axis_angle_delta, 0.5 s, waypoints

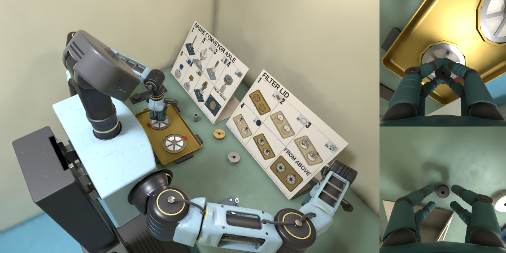R 566 -386 40, 0 1 -100, -99 -11 0, 31, tips 19 -23 131, 19 23 131, -19 23 131, -19 -23 131. L 334 285 34, 0 0 -100, -76 -65 0, 0, tips 20 4 130, 19 -6 130, -19 -6 130, -19 8 130. Base. Camera -19 -445 967, 36 51 -78, 82 -58 0

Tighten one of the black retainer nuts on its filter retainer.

right position: 0.0 0.0 0.0; rotation: 0.95 -0.33 -0.02 0.1; thumb: 0.0 -0.1 0.0; index: 0.0 0.0 0.0; middle: 0.0 0.0 0.0; ring: 0.0 0.0 -0.1
left position: -0.1 0.0 0.0; rotation: 0.00 0.00 -1.00 76.1; thumb: -0.1 -0.7 -0.3; index: 0.0 1.5 -0.7; middle: 0.0 1.5 -0.8; ring: 0.0 -1.6 -0.7
base: 0.0 0.0 0.0
